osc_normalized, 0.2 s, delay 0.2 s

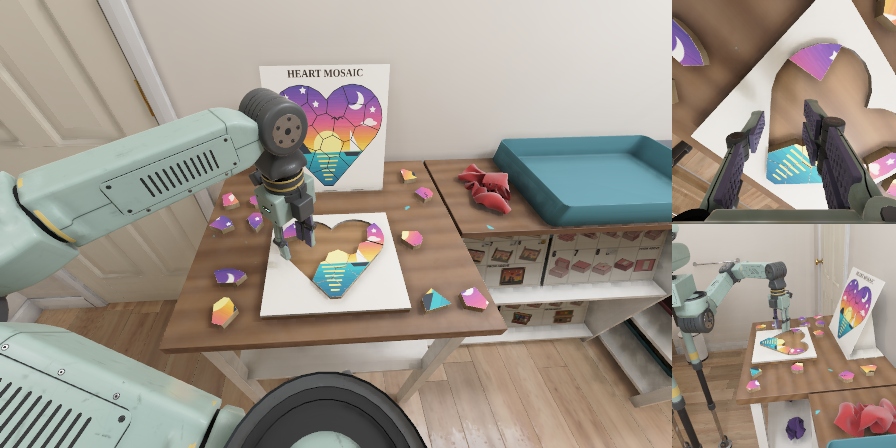R 577 42 917, 0 -1 -100, 70 -71 1, 42. Base. Head -5 46. Camera 236 -7 1316, 69 -6 -72, -9 -100 0

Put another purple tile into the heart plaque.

[-0.064, 0.282, -0.017, 0.004, -0.009, 0.378, 0.30, 0.000, 0.000, 0.000, 0.000, 0.000]
